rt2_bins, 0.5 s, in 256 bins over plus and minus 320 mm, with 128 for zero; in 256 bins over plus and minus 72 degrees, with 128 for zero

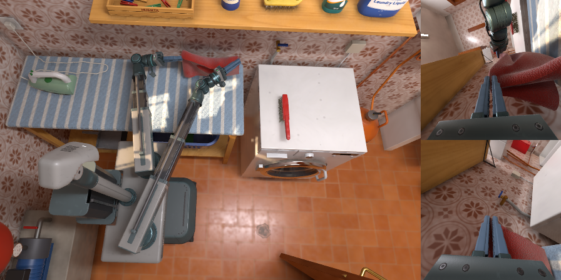R 501 723 198, 79 58 18, 36 -21 -91, 6. L 186 730 199, 98 0 18, 18 18 -97, 5. Camera 348 -144 1400, 1 33 -95, 100 3 2

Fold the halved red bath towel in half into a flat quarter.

0 132 105 117 121 138 119 238 132 105 117 128 140 128 255
